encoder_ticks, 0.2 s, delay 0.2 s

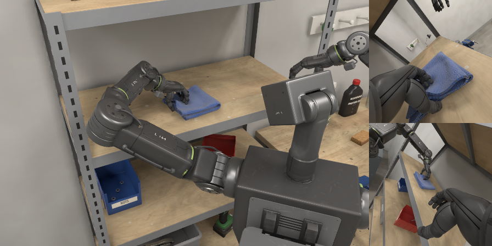R joints 112 28 -72 86 127 -72 -20, 450 25 1503, 1 21 -98, 4 98 21, 53, tips 12 6 104, 17 72 105, 3 72 105, -10 72 102, -23 74 92. L joints 34 129 -35 108 -19 52 122, 377 427 1390, 17 -13 -98, -79 58 -21, 43, tips 12 -11 104, 18 -67 105, 3 -66 105, -10 -66 103, -23 -68 93. Torso joints 930. Camera -602 45 2010, 78 29 -55, 34 -94 -1
3325,2361,1232,3022,3488,1228,1824,53,12,6,104,17,72,105,3,72,105,-10,72,102,-23,74,92,2439,3513,1644,3281,1833,2639,3442,43,12,-11,104,18,-67,105,3,-66,105,-10,-66,103,-23,-68,93,930

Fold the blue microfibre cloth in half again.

3326,2360,1232,3022,3488,1228,1825,53,12,6,104,17,72,105,3,72,105,-10,72,102,-23,74,92,2434,3508,1648,3283,1832,2631,3443,30,12,-18,104,18,-59,105,3,-59,105,-10,-57,102,-23,-75,91,930
